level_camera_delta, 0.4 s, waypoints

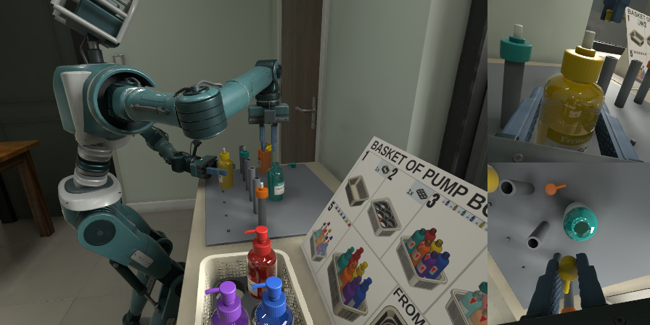R 63 233 778, 0 100 0, 100 0 2, 19. L -70 346 901, 91 0 -41, -41 0 -91, 53. Base. Camera 1241, -1 34 94, 100 4 0

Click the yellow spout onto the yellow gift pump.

R449497548500555501481 L500500500500500500490
